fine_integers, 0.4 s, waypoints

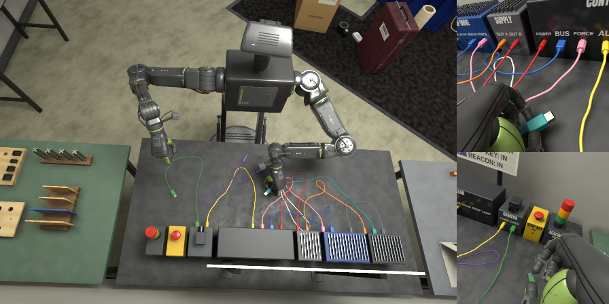R 361 -349 230, 4 38 -92, 100 -7 1, 4, tips 17 33 106, 18 61 108, 6 44 74, -10 40 66, -21 39 59. L 445 91 26, 25 -30 -92, -77 -63 0, 5, tips 17 -32 107, 18 -60 109, 6 -45 66, -10 -41 59, -22 -40 54. Base. Camera 778 -172 1258, -40 5 -92, -1 100 6
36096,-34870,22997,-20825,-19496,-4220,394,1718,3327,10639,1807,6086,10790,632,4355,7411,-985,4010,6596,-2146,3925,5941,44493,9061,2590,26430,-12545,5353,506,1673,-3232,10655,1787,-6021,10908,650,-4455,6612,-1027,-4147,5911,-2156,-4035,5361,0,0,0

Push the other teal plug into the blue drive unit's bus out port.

36085,-34807,23008,-20824,-19506,-4223,397,1719,3320,10640,1780,6066,10700,591,4380,7426,-1013,4048,6577,-2108,3916,5898,44299,8458,-210,26341,-12619,5348,0,1764,-3641,10459,1887,-5316,10555,650,-4455,6462,-1027,-4247,5761,-2142,-4137,5237,-6,-9,-2
